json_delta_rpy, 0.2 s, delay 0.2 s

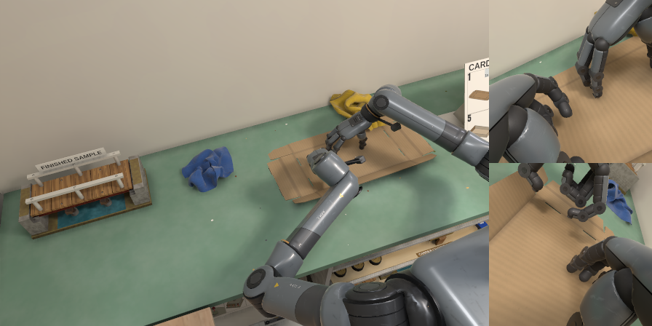R 646 -124 16, 2 2 -100, 18 98 2, 89, tips 17 -6 123, 28 99 125, 6 100 124, -17 99 121. L 576 -5 39, 1 -26 -97, -100 6 -2, 29, tips 17 -15 108, 27 -78 109, 6 -44 75, -13 -40 67. Camera -50 464 1027, 60 -19 -77, -38 -92 -7

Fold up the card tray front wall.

{"right": {"position": {"x": 0.0, "y": -0.1, "z": 0.0}, "grip": 0.77}, "left": {"position": {"x": -13.9, "y": 3.8, "z": -0.3}}}
